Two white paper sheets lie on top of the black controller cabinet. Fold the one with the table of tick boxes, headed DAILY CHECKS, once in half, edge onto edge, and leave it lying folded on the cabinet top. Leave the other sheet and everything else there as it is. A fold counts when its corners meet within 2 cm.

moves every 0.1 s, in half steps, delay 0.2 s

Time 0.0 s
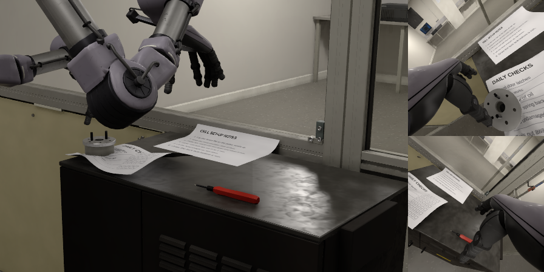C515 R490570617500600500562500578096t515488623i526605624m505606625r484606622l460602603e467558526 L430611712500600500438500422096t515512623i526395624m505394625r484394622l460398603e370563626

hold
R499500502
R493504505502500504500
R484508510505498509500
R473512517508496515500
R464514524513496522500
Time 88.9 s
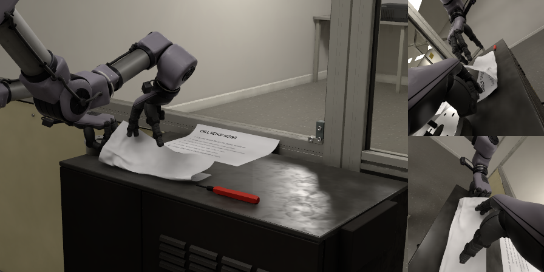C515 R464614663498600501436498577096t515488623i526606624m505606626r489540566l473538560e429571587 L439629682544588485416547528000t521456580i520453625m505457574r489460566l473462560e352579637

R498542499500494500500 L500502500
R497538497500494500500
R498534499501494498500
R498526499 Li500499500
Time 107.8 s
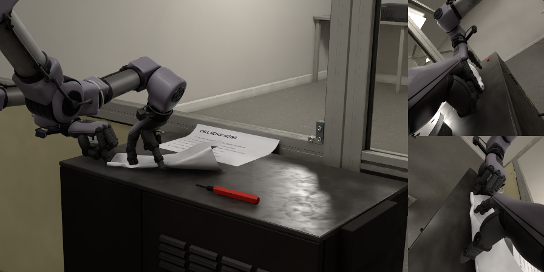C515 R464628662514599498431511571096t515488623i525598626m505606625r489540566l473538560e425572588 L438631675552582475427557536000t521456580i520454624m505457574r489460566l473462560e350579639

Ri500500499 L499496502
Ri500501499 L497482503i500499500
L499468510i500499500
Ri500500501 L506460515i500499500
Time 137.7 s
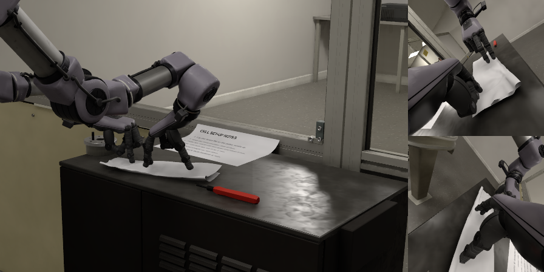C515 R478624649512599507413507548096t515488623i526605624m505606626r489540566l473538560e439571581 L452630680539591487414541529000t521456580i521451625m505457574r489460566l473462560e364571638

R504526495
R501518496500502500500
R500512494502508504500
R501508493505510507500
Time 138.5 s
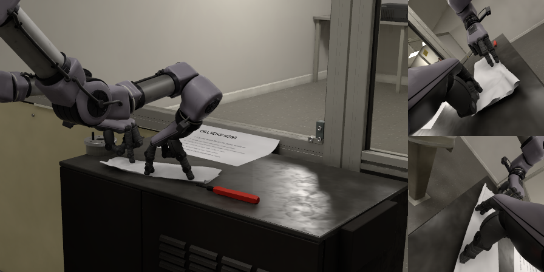C515 R479630647508599510415502552096t515488623i526606624m505606625r489540566l473538560e441572578 L452631680539591487414541529000t521456580i521451625m505457574r489460566l473462560e364571638

R506492500502494501500
R510478501498488496500
R521476500495486491500
R527488496493486486500
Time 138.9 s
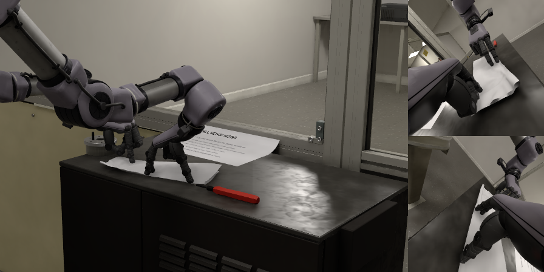C515 R480629647505599511414499551096t515488623i526605624m505606625r489540566l473538560e443571579 L452631680539591487414541529000t521456580i521450625m505457574r489460566l473462560e364571638

R521506494492492488500
R508518494495498491500
R500518494500506500500
R501512493504512508500
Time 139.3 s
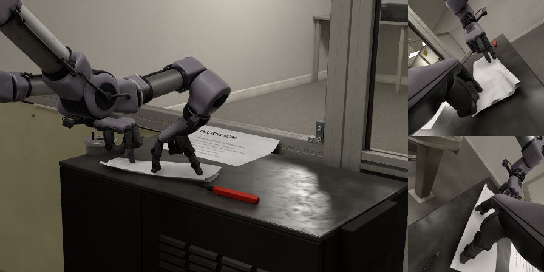C515 R484628646513599507411508544096t515488623i526605624m505606626r489540566l473538560e444568581 L452630680539591487414541529000t521456580i521451625m505457574r489460566l473462560e364571638

R502510491505514509500
R499508492505512509500
R500508494505508509500
R500508497505504507500
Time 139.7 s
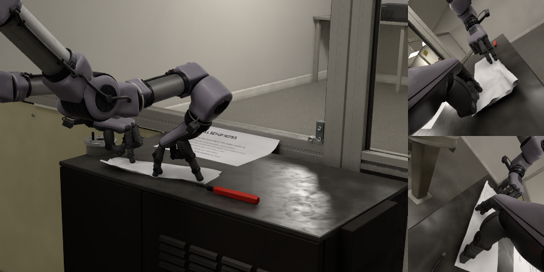C515 R484630645508599509414502551096t515488623i526606624m505607625r489540566l473538560e445570578 L452630680539591487414541529000t521456580i521450625m505457574r489460566l473462560e364571638

R500506497
hold
hold
hold
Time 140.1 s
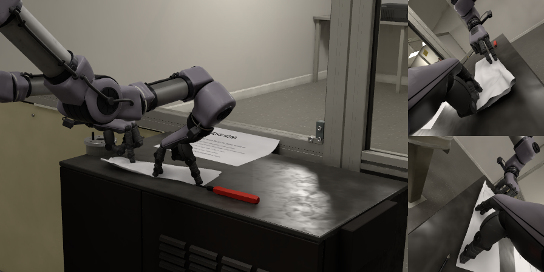C515 R484630645505599512415498553096t514488623i526606624m505606625r489540566l473538560e446570577 L452631680539591487414541529000t521456580i521450625m505457574r489460566l473462560e364571638

R500490497 L497484500i500497500
R504472498500502503500 L493464502500500503500
R518460500500506503500 L483452501502500507500i500499500
R537456500497512503500 L473448504504502508500i500501500
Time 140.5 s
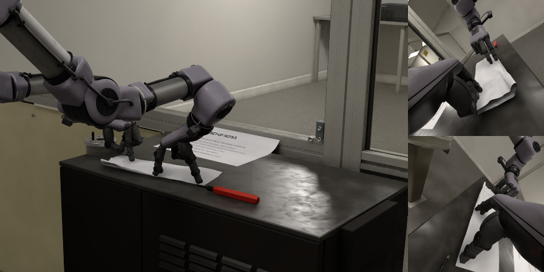C515 R484628644504599511416498554096t515488623i526605624m505606625r489540566l473538560e446571576 L451627680538592487413540529000t521456580i521451625m505457574r489460566l473462560e363573637

R551456498496516505500 L462450505504502511500i500501500
R559454498496518505500 L455448507506504515500
R565454497495520503500 L452446507504504517500
R559458498495520503500 L456450505504504517500
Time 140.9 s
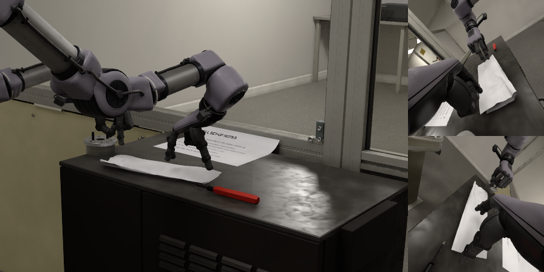C515 R495618644503600509422497563096t515488623i526605624m505606625r489540566l473538560e453565577 L443616681530595490411532532000t521456580i520453624m505457574r489460566l473462560e360576632

R538472498497512503500 L471468504
R513490500499504502500
L497500500
hold
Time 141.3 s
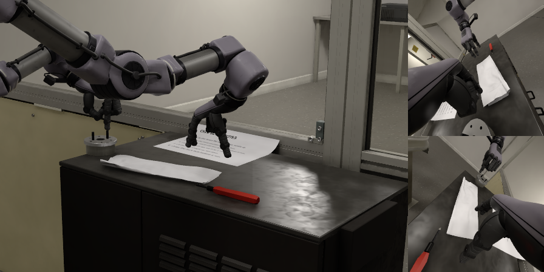C515 R503612643501600506428497570096t515488623i526605624m505606626r489540566l473538560e459558578 L437609682523597492409525533000t521456580i520454624m505457574r489460566l473462560e359577632

hold
hold
hold
L502498501
hold
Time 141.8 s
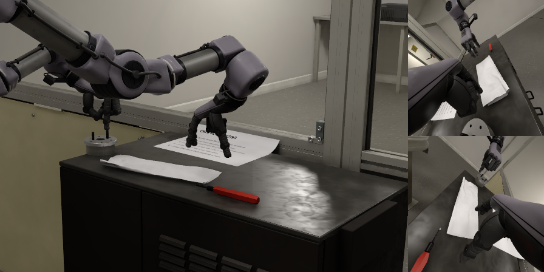C515 R503612643501600506428497570096t515488623i526605624m505606625r489540566l473538560e459558578 L437609682523597492409525534000t521456580i520454624m505457574r489460566l473462560e359577632

hold
hold
R510472485 L493478499
R523444467 L483458499
R533440452 L474452497
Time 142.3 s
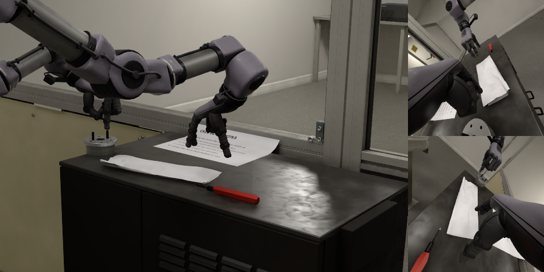C515 R503611643501600506428497570096t515488623i526605624m505606626r489540566l473538560e459559577 L437608682523597491409525534000t521456580i520454624m505457574r489460566l473462560e359577632

R534454440 L464458496
R535464433 L453466497
R539468428 L447470498
R540470427 L446472496
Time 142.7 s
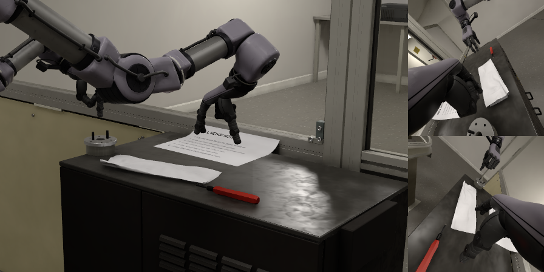C515 R510600632502600506428497570096t515488623i526605624m505606626r489540566l473538560e465559568 L430598682523597492409525534000t521456580i520454624m505457574r489460566l473462560e355579632

R538472430 L449476496
R523482457 L466486497
R509496486
hold
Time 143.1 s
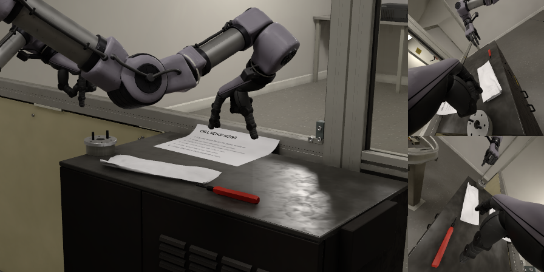C515 R518593617502600506428497570096t515488623i526605624m505606626r489540566l473538560e471558558 L419593681523597492409525533000t521456580i520454624m505457574r489460566l473462560e348582633

hold
hold
hold
hold
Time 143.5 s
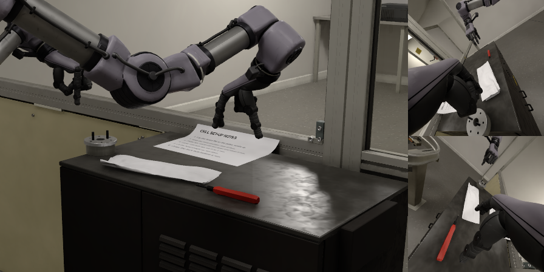C515 R519593617501600506428497570096t515488623i526605624m505606626r489540566l473538560e471558558 L418592681523597492409525534000t521456580i520454624m505457574r489460566l473462560e348582633

hold
hold
hold
hold
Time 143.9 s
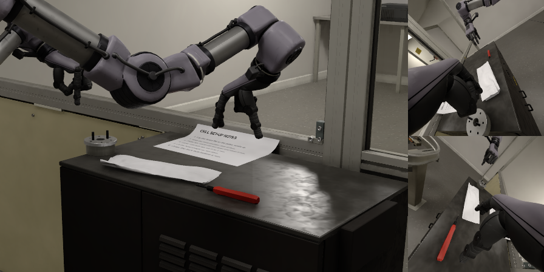C515 R519593617501600506428497570096t515488623i526605624m505606626r489540566l473538560e471558558 L418592681523597492409525534000t521456580i520454624m505457574r489460566l473462560e348582633

hold
hold
hold
hold
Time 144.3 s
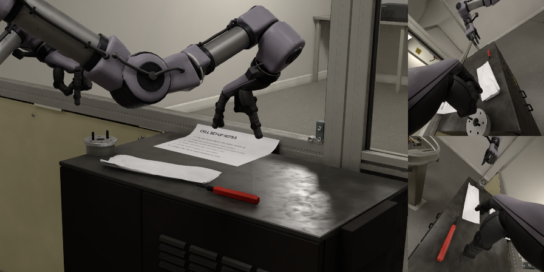C515 R519593617501600506428497570096t515488623i526605624m505606626r489540566l473538560e471558558 L418592681523597492409525534000t521456580i520454624m505457574r489460566l473462560e348582633

done
